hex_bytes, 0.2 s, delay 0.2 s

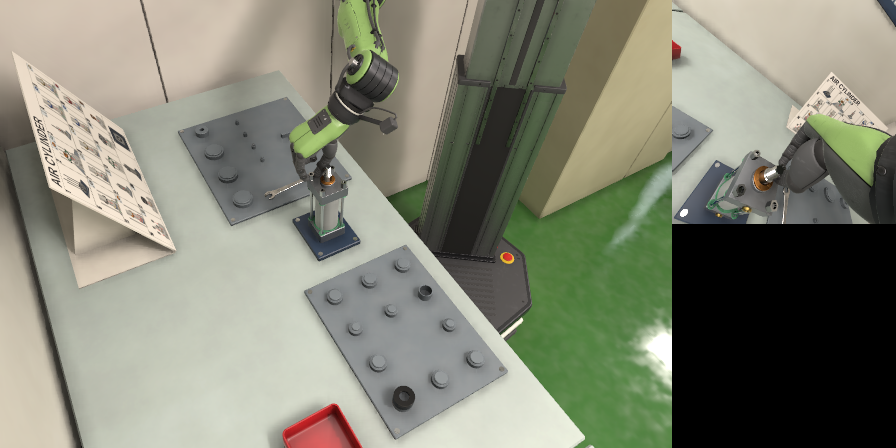R -23 721 721, -5 99 9, -92 -1 -40, 1, tips 14 36 124, 16 59 126, 6 45 64, -10 43 57. Base. Camera 881, 2 77 64, 100 -3 0

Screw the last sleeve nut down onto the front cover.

800800800800800800E857FC7F08007F981780180180081F8007F3831800800800
